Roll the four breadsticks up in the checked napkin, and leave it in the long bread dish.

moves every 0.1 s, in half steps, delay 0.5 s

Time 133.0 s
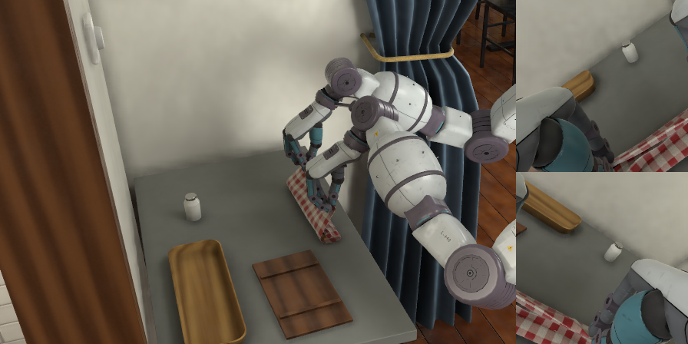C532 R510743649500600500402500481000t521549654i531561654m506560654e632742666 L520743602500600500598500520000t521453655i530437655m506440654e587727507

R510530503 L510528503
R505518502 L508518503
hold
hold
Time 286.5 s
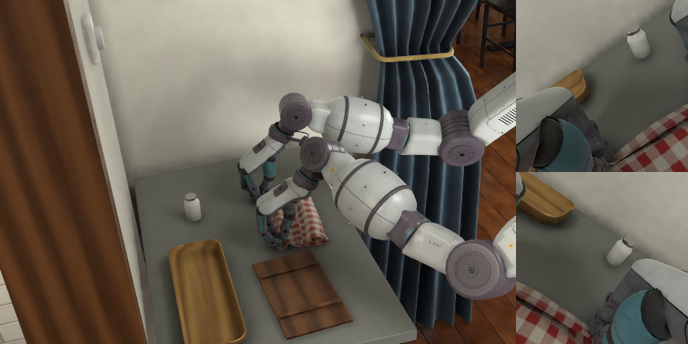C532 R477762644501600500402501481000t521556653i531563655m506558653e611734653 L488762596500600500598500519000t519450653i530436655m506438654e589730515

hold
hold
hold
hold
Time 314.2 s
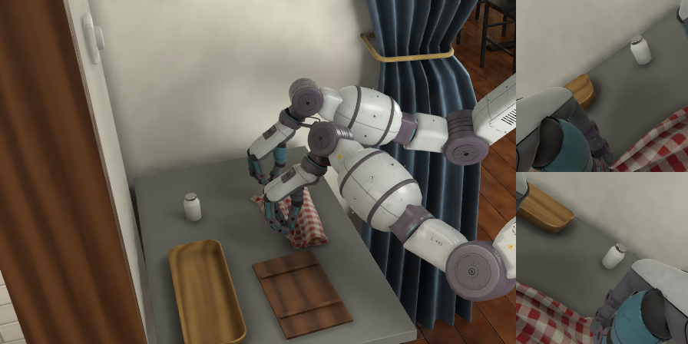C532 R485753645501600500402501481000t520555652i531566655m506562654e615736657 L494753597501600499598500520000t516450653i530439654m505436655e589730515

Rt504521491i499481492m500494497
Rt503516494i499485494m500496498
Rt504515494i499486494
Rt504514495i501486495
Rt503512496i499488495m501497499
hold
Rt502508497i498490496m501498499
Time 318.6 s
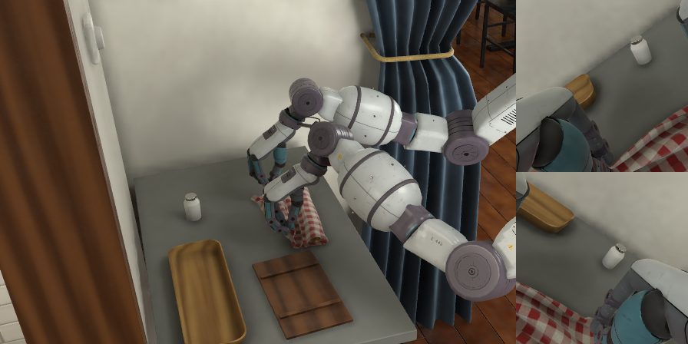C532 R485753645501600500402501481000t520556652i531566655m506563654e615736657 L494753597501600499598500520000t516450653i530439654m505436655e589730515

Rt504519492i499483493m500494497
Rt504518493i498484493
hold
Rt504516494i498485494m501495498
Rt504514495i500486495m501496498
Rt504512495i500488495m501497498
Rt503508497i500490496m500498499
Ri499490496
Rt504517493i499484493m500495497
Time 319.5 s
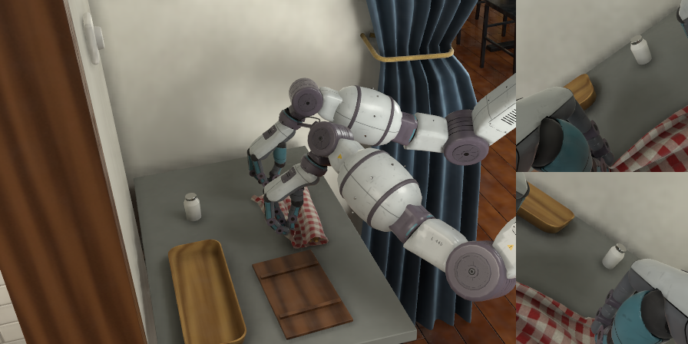C532 R485753645501600500402501481000t519556652i529566655m506562654e615736657 L494753597501600499598500520000t516450653i530439654m505436655e589730515

Rt504516494i498485494
Ri498485494
Rt504517493i498485494m501495498
Rt504514495i499486495m501496499
Rt503512495i499487495
Rt503509497i499489496m501497499
Rt503505498i500492497m500499499
Rt503507498i500491497m500498499
Rt503508497i499491496
Rt503511496i499489495m501497498
Rt503509497i499491496m501498498
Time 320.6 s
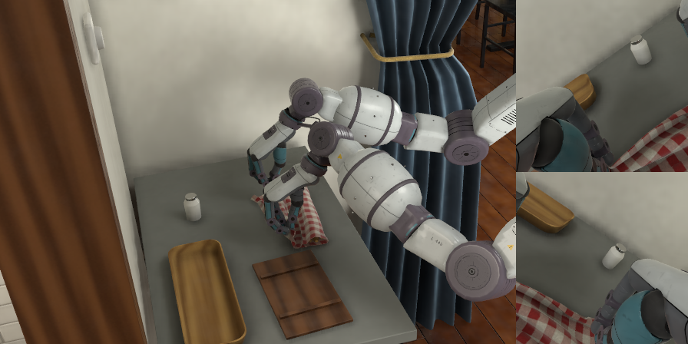C532 R485753645501600500402501481000t520556652i530566655m506562654e615736657 L494753597501600499598500520000t516450653i530439654m505436655e589730515

Rt503514495i499487495m501496498
Rt504519492i499484493m500494497
hold
Rt503514495i499486495m500495498
Rt503514495m501496498
Rt503512495i497488495
Rt502505498i498493497m501499499
hold
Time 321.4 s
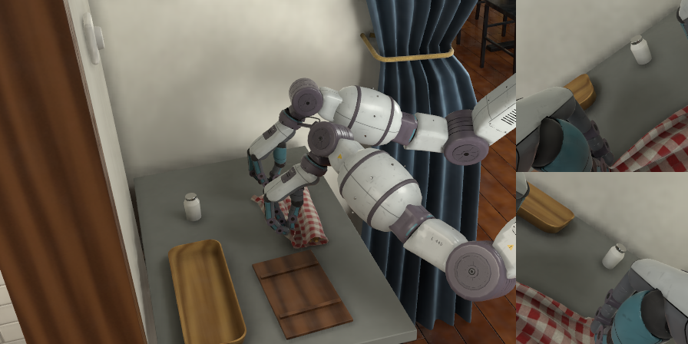C532 R485753645501600500402501481000t520556652i531566655m506563654e615736657 L494753597501600499598500520000t516450653i530439654m505436655e589730515

Rt503513495i499488495m500496498
Rt504518493i499484494m500494497
hold
Rt503515495i498486495m501496498
Rt503508497i498491496m501498499
Rt502505498i498493497m501499499
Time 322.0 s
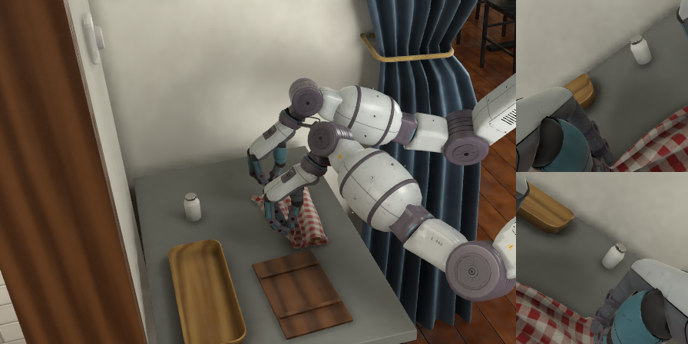C532 R485753645501600500402501481000t520556652i531566655m506563654e615736657 L494753597501600499598500520000t516450653i530439654m505436655e589730515

Rt502504498i499493497m500499499
Rt503511496i498489496m500496498
Rt504519492i498484493m500494497
Rt504520492i499483493m501494497
Rt504516494i499485494m501495498
hold
Rt503514495i498487495m500496498
Rt503511496i499488495
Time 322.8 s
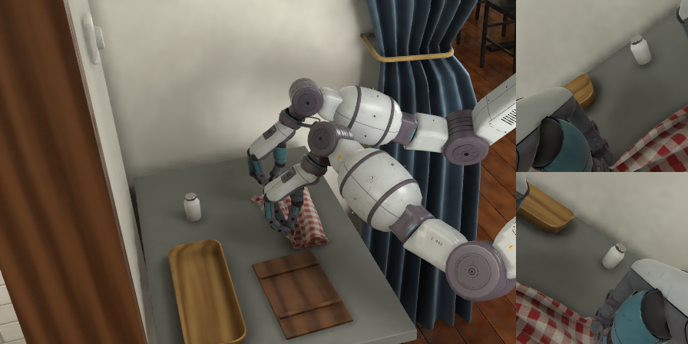C532 R485753645501600500402501481000t520556652i530566655m506563654e615736657 L494753597501600499598500520000t516450653i530439654m505436655e589730515

Rt503509497i500489496m500497498
R497500499t503507498i499491497m500498499
R487498494t502498500i500500499m500506500
R475498490498500501500t502484501i500507499m500516501
R468500489t501471502i500520500m499522502
R470504488t502476501m500515500 L499500498
R477510491t500484500i500516500m500512500
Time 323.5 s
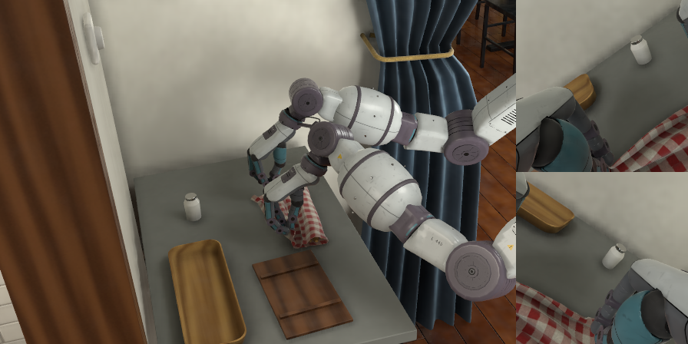C532 R485753645501600500402501481000t520556652i530566655m506563654e615736657 L494753597501600499598500520000t516450653i530439654m505436655e589730515

R483514496
R491520499
R496520500t500499500
R500520500
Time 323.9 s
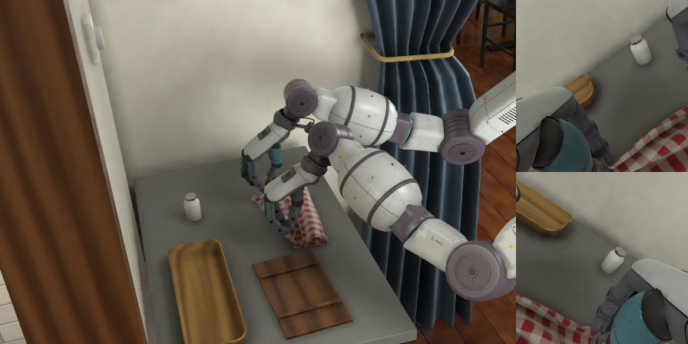C532 R480752644501600499402501481011t521543653i530572655m505577655e611734655 L494753597500600499598500520000t516450653i530439654m505436655e589730515

R502520499
R500520500
R500516500
R501508502
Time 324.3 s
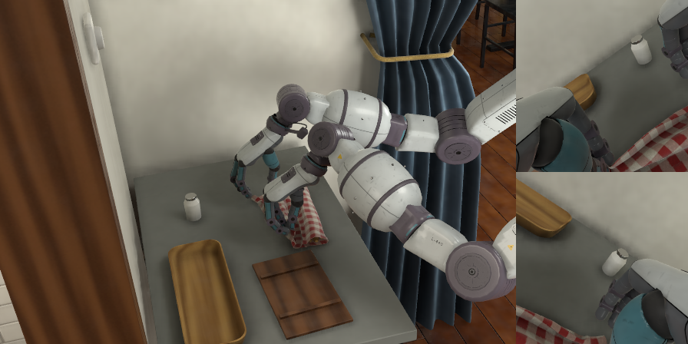C532 R476755642501600500402501481040t521527653i530588655m505588655e609733653 L494753597501600499598500520000t516450653i530439654m505436655e589730515

hold
hold
hold
R500502500
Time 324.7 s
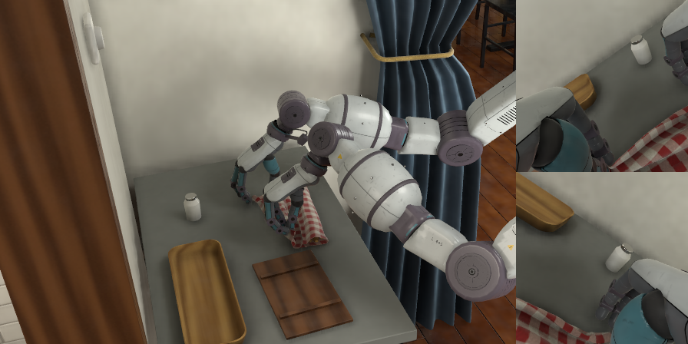C532 R476760642501600500402500481041t521527653i530588655m505588655e610734653 L494753597501600499598500520000t516450653i530439654m505436655e589730515

R500506500
R500508500
R499508498
R500508500
R500508500i499501500m501501500
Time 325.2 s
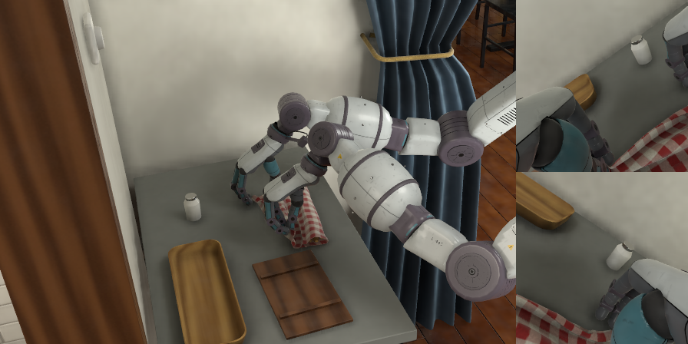C532 R476761643500600500402500481041t521527653i530588655m505588655e610734653 L494753597501600499598500520000t516450653i530439654m505436655e589730515

hold
hold
hold
R498502501t501504500i500497500m500496500
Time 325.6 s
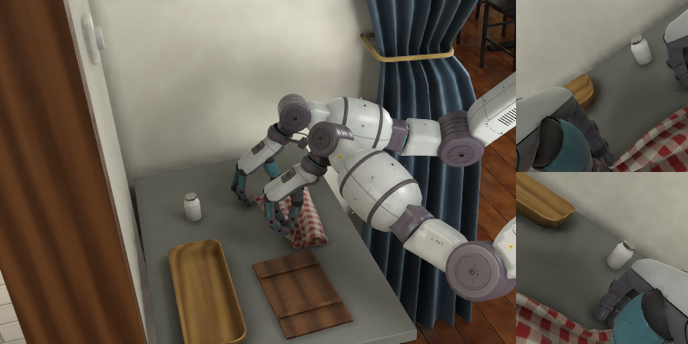C532 R476762643500600500402500481041t521527653i530588654m505588655e610734653 L494753597501600499598500520000t516450653i530439654m505436655e589730515

R496496500t501507500i500494500m500493500
R496494500t500510500i500491500m500495500
Rt500504500i500496500m500495500
Rt500503500i500496500m500496500
R502500499t500502499m500498499
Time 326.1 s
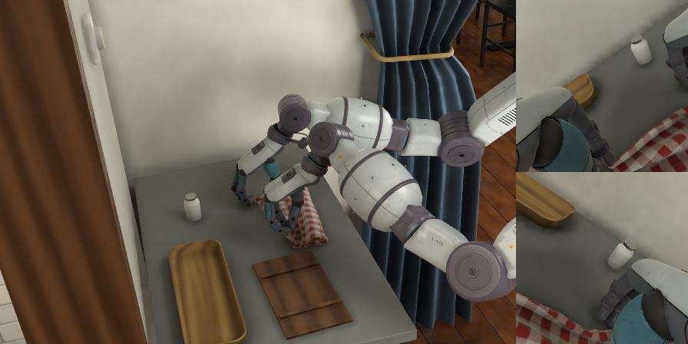C532 R476762642500600500402500481041t521527653i530588654m506589654e610734653 L494753597501600499598500520000t516450653i530439654m505436655e589730515

R502502499t501514496i500491497m500496498
R502504499t500501500i500499500m499499500
Rt500501500i500499500
Rt501506499i500495500m500497500
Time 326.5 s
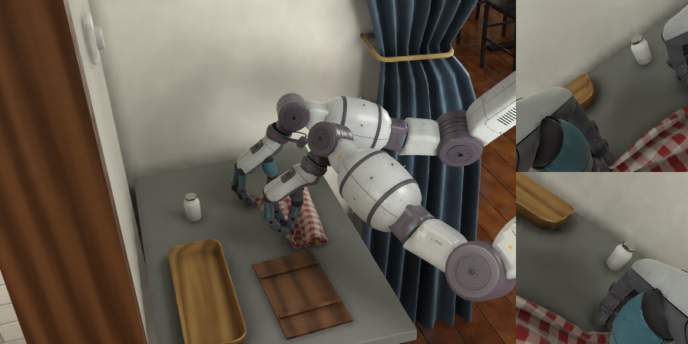C532 R475761642500600500402500481026t521535653i530581654m506582655e610734653 L493753597501600499598500520000t516450653i530439654m505436655e589730515

Rt500496501i500502501m500501500
Rt500503500i500498500m500498500
Rt499493502i500505501m500501501
hold
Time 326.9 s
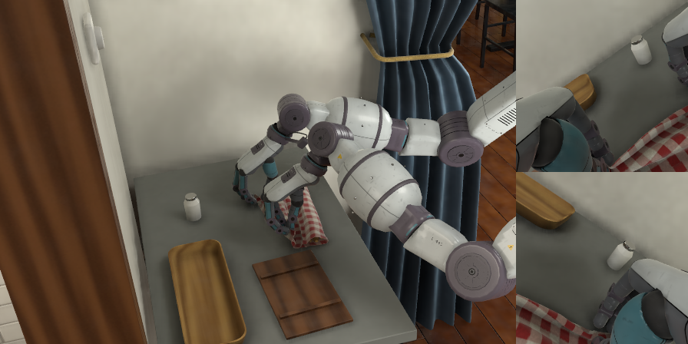C532 R476762642500600500402500481015t522542651i529576653m506579654e610734652 L494753597501600499598500520000t516450653i530439654m505436655e589730515

Rm500501500
hold
R501506502
R501510502
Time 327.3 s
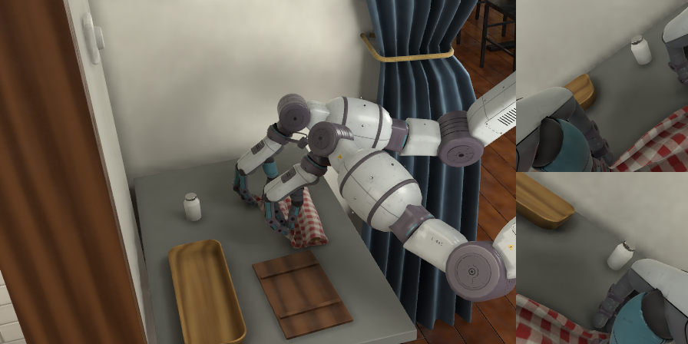C532 R476761642500600500402500481015t522541652i530576654m506578654e610734652 L494753597501600499598500520000t516450653i530439654m505436655e589730515

R500510500
R500512500
R500510500
hold
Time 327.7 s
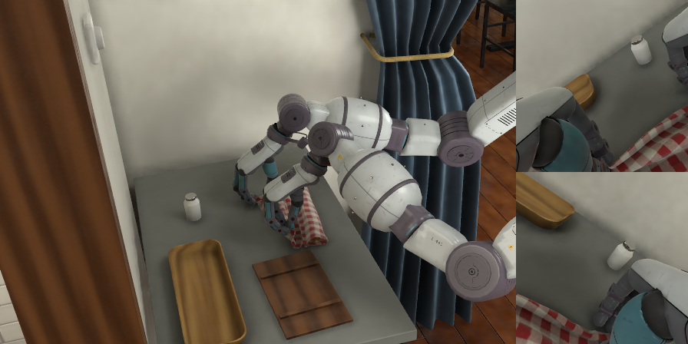C532 R476761642500600500402500481021t521537653i530578655m506579654e610734652 L494753597501600499598500520000t516450653i530439654m505436655e589730515

hold
Ri501501500
hold
hold
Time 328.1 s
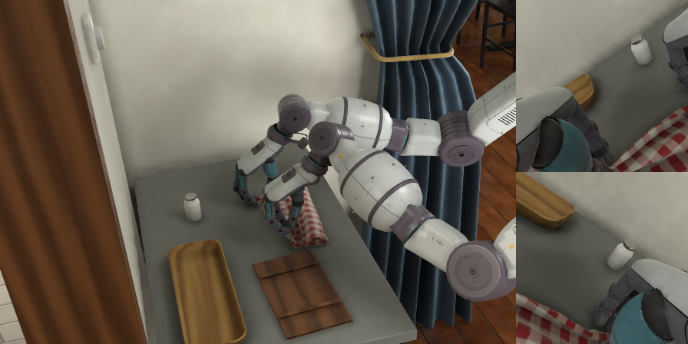C532 R476762642500600500402500481021t521537653i529578654m506579654e610734652 L494753597500600500598500520000t516450653i530439654m505436655e589730515

R503508501t500503500i500497500m500497500
Rt500504500i500496500m500495500
R504510500t500504500
R504510500t500504500i500495500m500495500
R504508500t500504500i500496500m500495500
R504508500t500504500i500496500m500495500
R505510502t500504500i500495500m500495500
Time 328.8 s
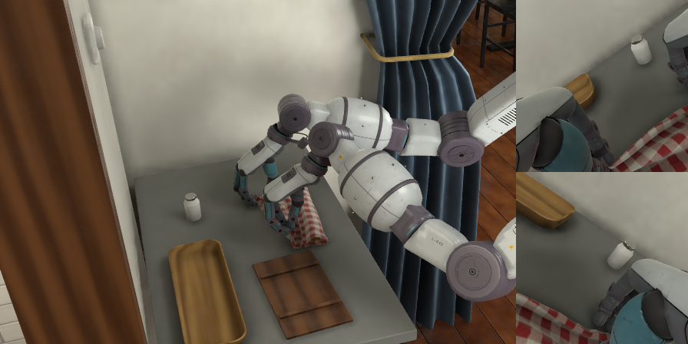C532 R476762642500600500402500481019t521538653i530578654m506577654e610734653 L494753597501600499598500520000t516450653i530439654m505436655e589730515

R505510502t500504500i500495500m500495500
Rt500504500i500495500m500495500
R503510501t500504500i500495500m500495500
Rt500505500i500495500m500495500
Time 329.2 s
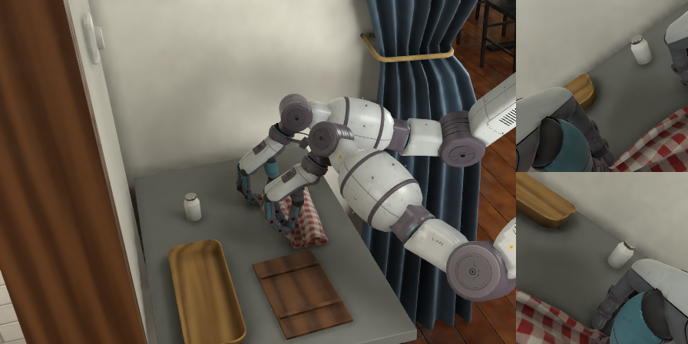C532 R477762643500600500402500481009t521542653i530572655m506571654e611735653 L494753597501600500598500520000t516450653i530439654m505436655e589730515

Rt500505500i500494500m500496500
R502512499t500506500i499494499
hold
Rt501515495i499489496m501495497
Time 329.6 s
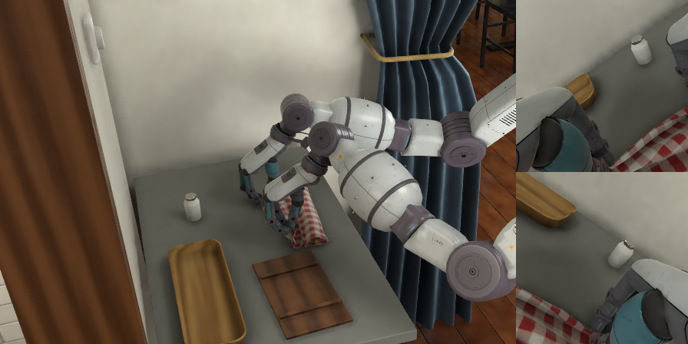C532 R478762643500600500402500481000t522546653i530567655m506565655e612735653 L494753597500600500598500520000t516450653i530439654m505436655e589730515

Rt502526490i499481493m501491496
Rt504535485i498475489m501489494
R500512500
Rt503533485
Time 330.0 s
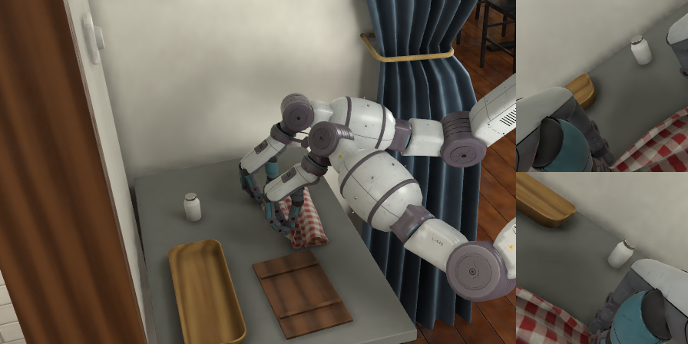C532 R478761643500600500402500481000t522547655i530565656m505562655e612735653 L494753597500600500598500520000t516450653i530439654m505436655e589730515

hold
hold
hold
hold
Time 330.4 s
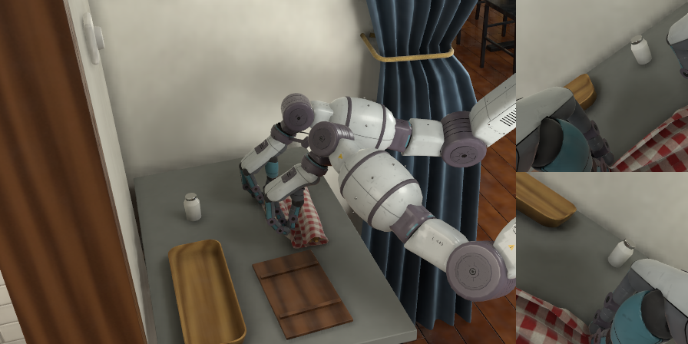C532 R478762643500600500402500481000t522550654i532564655m506557653e612735653 L494753597500600499598500520000t516450653i530439654m505436655e589730515

hold
R503504503
R506498504500498500500
R508490503
R510482503
R512478504
R514480503
R509488501
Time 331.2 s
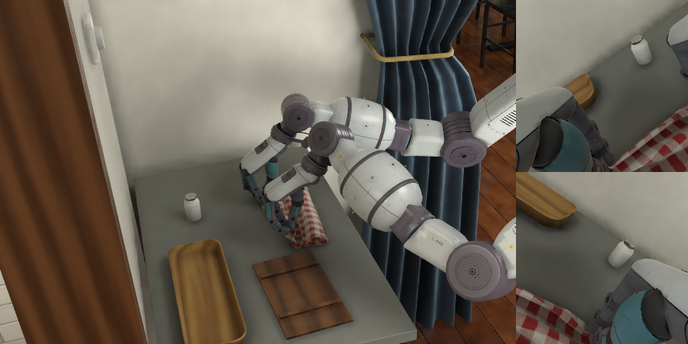C532 R478762643500600500402500481000t521552653i532564655m506554651e612735653 L494753597501600500598500520000t516450653i530439654m505436655e589730515

hold
R500500500
hold
hold
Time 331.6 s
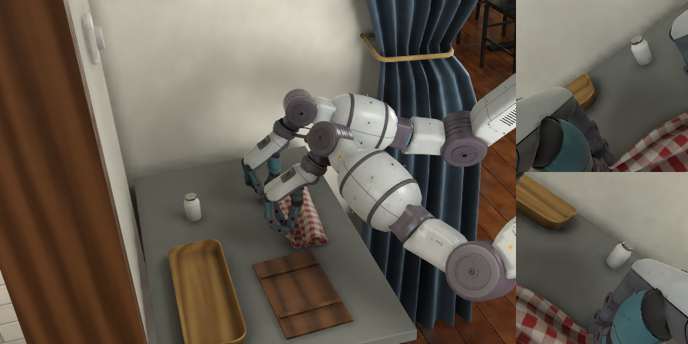C532 R480758644500600500402500480000t521553653i532564655m506555651e613736655 L494753597501600500598500520000t516450653i530439654m505436655e589730515

hold
hold
hold
hold
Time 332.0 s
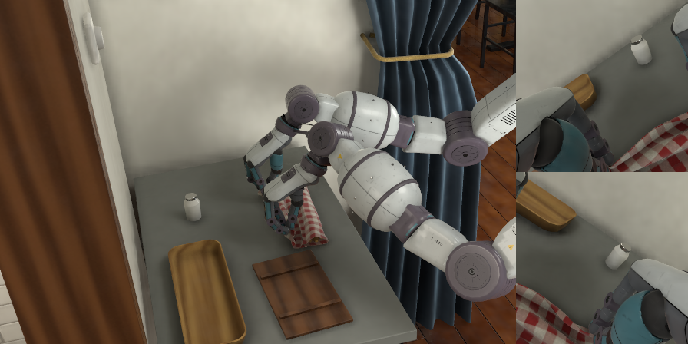C532 R482757644500600500402500480000t521553653i532564655m506555651e614736656 L493753597501600499598500520000t516450653i530439654m505436655e589730515

hold
hold
hold
hold
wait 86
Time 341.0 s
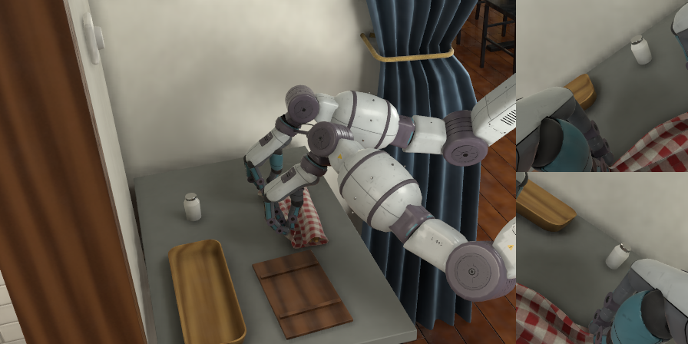C532 R482757644500600500402500480000t521554653i532564655m506555651e614736656 L494753597501600499598500520000t516450653i530439654m505436655e589730515

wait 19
R507496502
R513492501
R516490503
R514490503
R510494503t504528487
hold
hold
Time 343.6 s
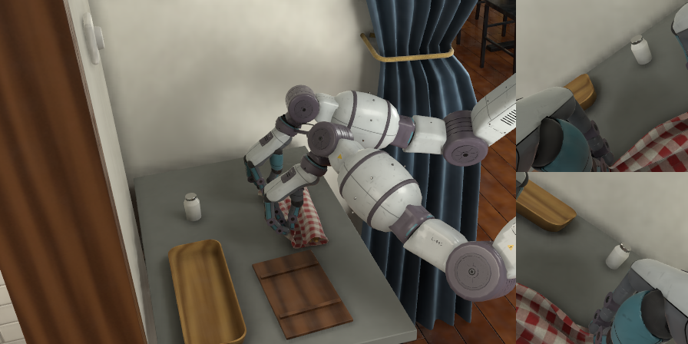C532 R482756644500600500402500480000t521554653i532564655m506555651e614736656 L494753597501600499598500520000t516450653i530439654m505436655e589730515

hold
hold
hold
hold
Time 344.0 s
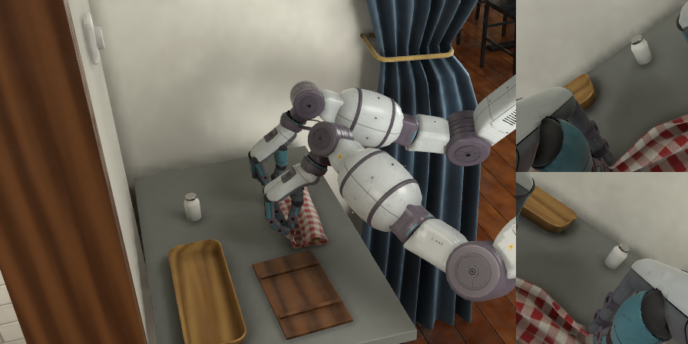C532 R485754644500600500402500480000t521554653i532564655m506555651e616737657 L494753597501600500598500520000t516450653i530439654m505436655e589730515

hold
hold
hold
hold
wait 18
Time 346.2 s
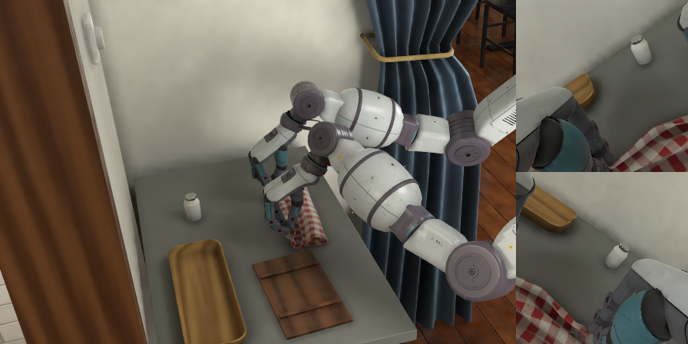C532 R485754644500600500402500480000t521554653i532564655m506555651e616737657 L494753597501600499598500520000t516450653i530439654m505436655e589730515

hold
hold
hold
hold
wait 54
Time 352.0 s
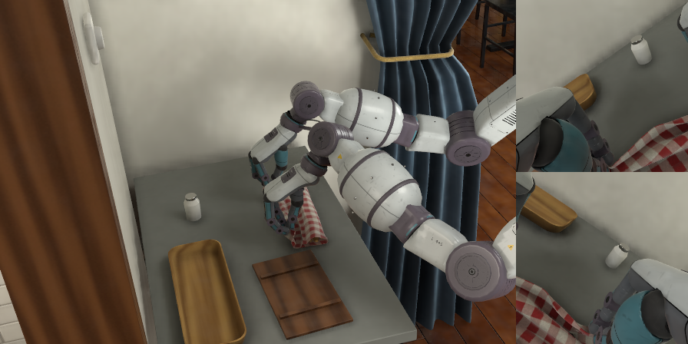C532 R485754644500600500402500480000t521554652i532564655m506555651e616737657 L494753597501600499598500520000t516450653i530439654m505436655e589730515

hold
hold
hold
hold
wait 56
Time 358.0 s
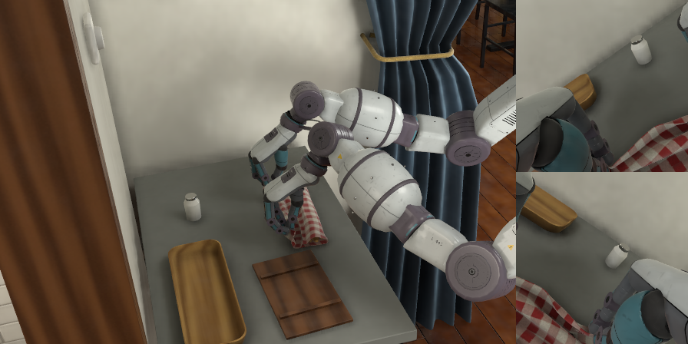C532 R485754644500600500402500480000t521554652i532564655m506555651e616737657 L494753597501600499598500520000t516450653i530439654m505436655e589730515

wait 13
R508486505 L507490502
R518472508 L516478503
R525460510501502502500 L523470504501502502500
R530458512 L529470502
R537462512 L534474504e502502493
R542470510 L539478507e502502495
R548484509 L541490508
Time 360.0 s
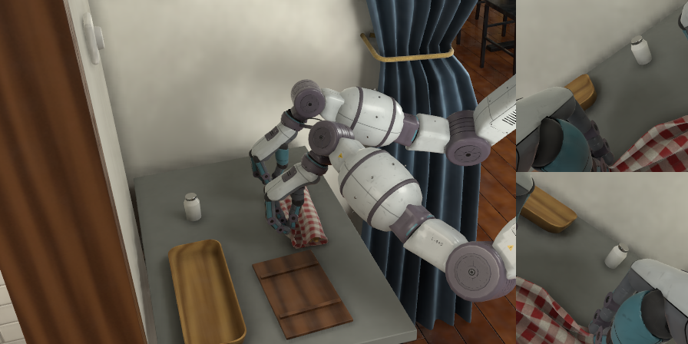C532 R486752645500600500402500480000t521554652i532564655m506555651e617737657 L494752597501600500598500520000t516450653i530439654m505436655e589730515

R551492511 L542498510
R553506510 L540506510
R548518509 L538512511
R544530509 L535522508
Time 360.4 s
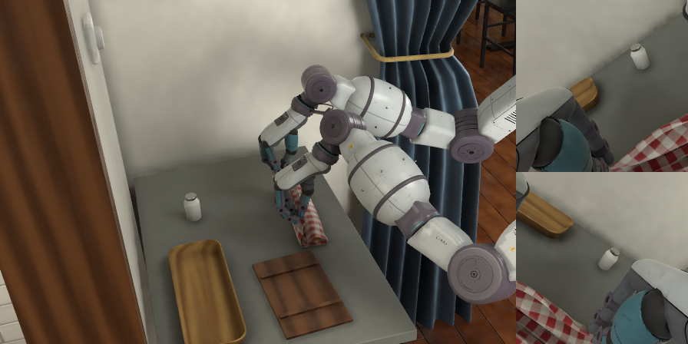C532 R493744648499600500402499481000t521554652i532564655m506555651e620737661 L501745598499600500598501519000t516450653i530439654m505436655e590730514

R539536507 L532528505
R531534503 L527528503
R522532502 L520524501
R511518500 L511512500
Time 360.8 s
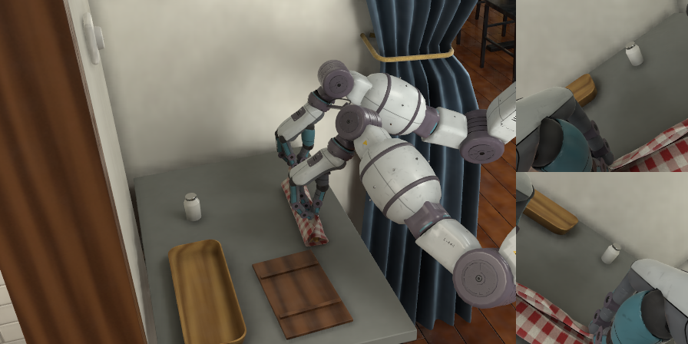C532 R505744650499600500402499481000t521554652i532564655m506555651e628741665 L510745600499600500598501519000t516450653i530439654m505436655e592733513

hold
R498500501
hold
hold
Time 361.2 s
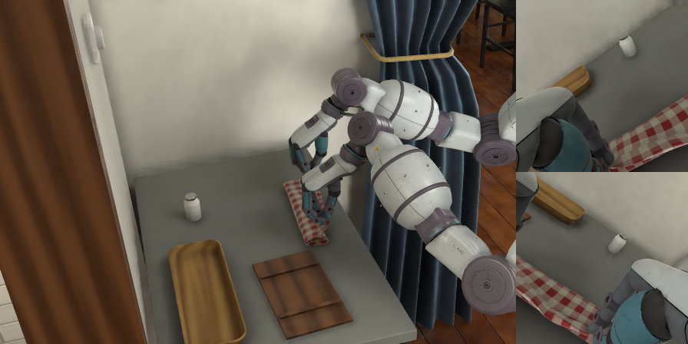C532 R512751651499600500402499481000t521554652i532564655m506555651e638745666 L517751601500600500598500519000t516450653i530439654m505436655e597737513

L500500500
hold
hold
hold
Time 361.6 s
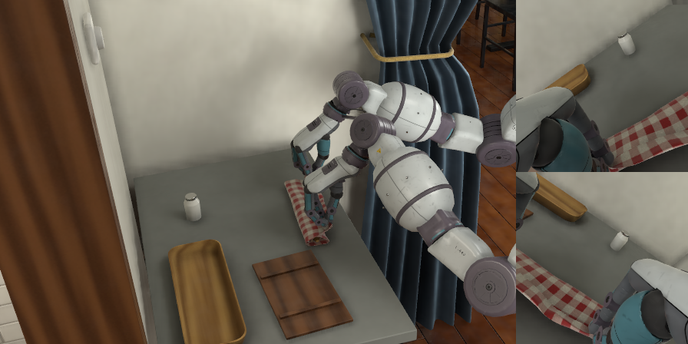C532 R513752651500600500402500481000t521554652i532564655m506555652e640746666 L518752601500600500598500519000t516450653i530439654m505436655e598738513

hold
hold
hold
hold
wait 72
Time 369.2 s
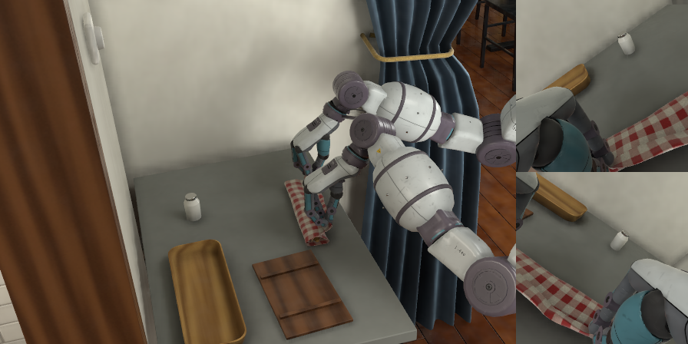C532 R513752651500600500402500481000t521554652i532564655m506555652e640746666 L518752601500600500598500519000t516450653i530439654m505436655e598738513

hold
hold
hold
hold
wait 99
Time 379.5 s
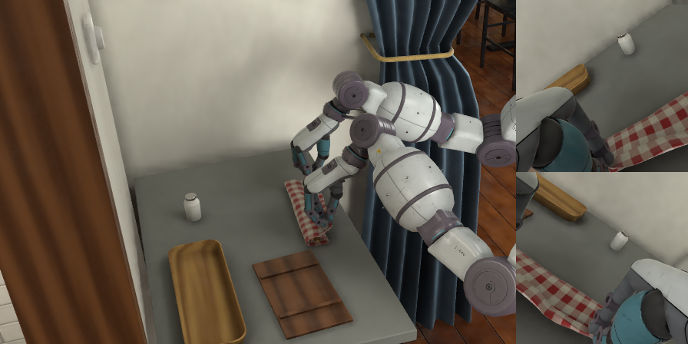C532 R513752651500600500402500481000t521554652i532564655m506555652e640746666 L518752601500600500598500519000t516450653i530439654m505436655e598738513

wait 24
R504508500 L503506501
R506516500 L507510502
R504518500 L507512502
R503516501499500498500 L504512500e500502496
R500518500 L503514501e500500496
R500518500 L503514501
R498510501
hold
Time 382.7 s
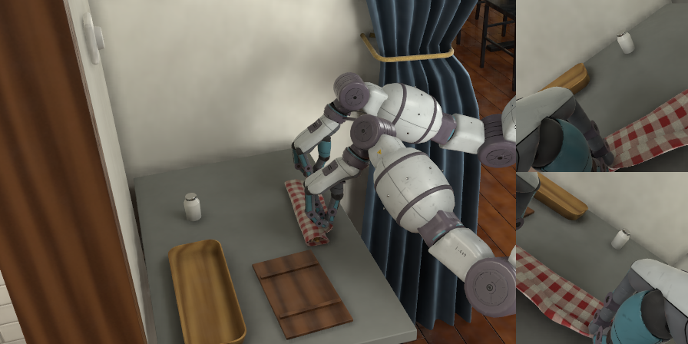C532 R514754651500600500402500481000t521554652i532564655m506555652e641746666 L518753601500600500598500519000t516450653i530439654m505436655e599739513

hold
L500500500
hold
hold
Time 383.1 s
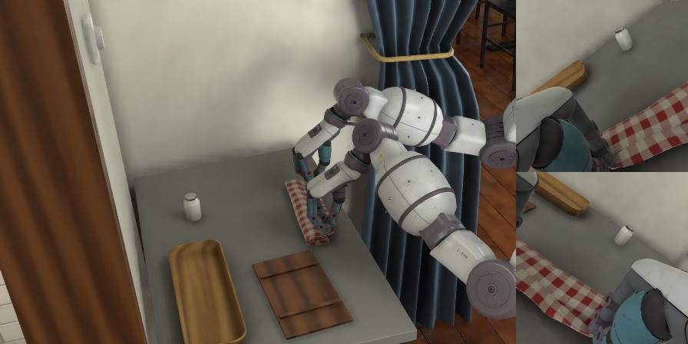C532 R514757651500600500402500480000t521554652i532564655m506555652e642747666 L519756601500600500598500519000t516450653i530439654m505436655e600739512

hold
hold
hold
hold
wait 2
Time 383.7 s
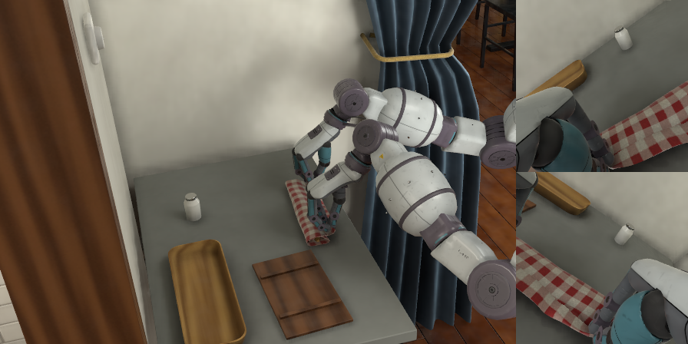C532 R514758651500600500402500481000t521554652i532564655m506555652e643747666 L519756601500600500598500519000t516450653i530439654m505436655e600740512

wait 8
R503500501t503520491i497483493m500502500 L503500501t508476490i499514494m501506496
R507500502t501492500i498506500m499522505e504504494 L506500500t506503499i500486503m500487500
R509500501t501467502i500532501m497543505 L509500501t505530501i500468502m500466500
R511500500t501459502i498537500m498544503 L511500502t506538501i501458500
R513498501t501463500i498531499m501525499 L514498503t502536500i500462498m500471499
R514496503t500480499i498517498m502514498 L517496504t501519499i500482498
R516492503t500493499 L517492504t500507499i500495499
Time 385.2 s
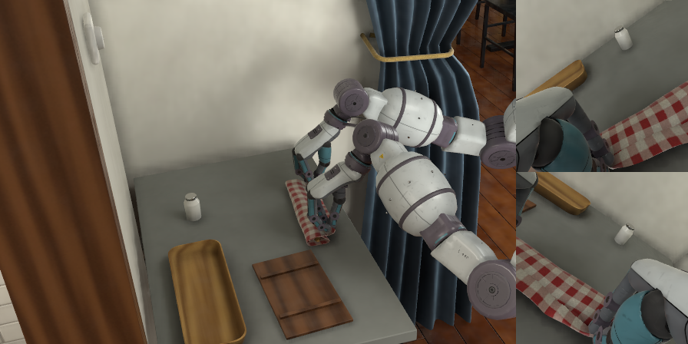C532 R514758651500600500402500480000t521554652i532564656m506555652e643747666 L519756602500600500598500519000t516450653i529439654m505435655e600740512

R518490502i500503499 L516488503t500502500
R511480502 L511482500
R503470501 L504478500
R484468497 L487476499
